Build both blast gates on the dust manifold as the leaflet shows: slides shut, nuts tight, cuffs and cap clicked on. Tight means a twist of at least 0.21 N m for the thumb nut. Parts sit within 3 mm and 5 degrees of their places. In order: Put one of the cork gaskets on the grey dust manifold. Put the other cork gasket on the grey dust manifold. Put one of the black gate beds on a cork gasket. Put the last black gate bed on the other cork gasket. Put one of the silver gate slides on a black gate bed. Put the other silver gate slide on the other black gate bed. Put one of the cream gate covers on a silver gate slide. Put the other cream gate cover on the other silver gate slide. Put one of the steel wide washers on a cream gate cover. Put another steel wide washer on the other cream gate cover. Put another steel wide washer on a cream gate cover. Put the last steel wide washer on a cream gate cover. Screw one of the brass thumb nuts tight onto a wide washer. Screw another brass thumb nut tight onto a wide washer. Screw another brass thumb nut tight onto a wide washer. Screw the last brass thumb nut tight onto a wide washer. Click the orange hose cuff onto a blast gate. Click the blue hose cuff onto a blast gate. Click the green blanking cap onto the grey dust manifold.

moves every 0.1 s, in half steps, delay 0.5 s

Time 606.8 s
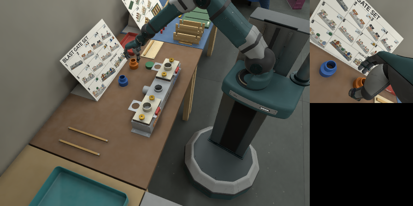C551 R458708506499600497417500555055t515512624i524582625m506581625e543600459

R502514501502500501500
R500502500
hold
hold
R497512500
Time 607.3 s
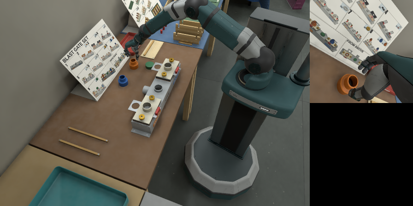C551 R455723525501600500419501558055t515512624i524582625m506582625e537618470

R496528502
R496538502
R496538502
R500524500
R500508500
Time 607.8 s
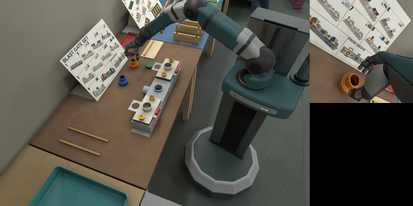C551 R455725525501600500419501558055t515512624i524582625m506582625e537618470

hold
hold
Rt500504500i500496500m500497500
R501500498t500505500i500495500m500495500
Rt500505500i500495500
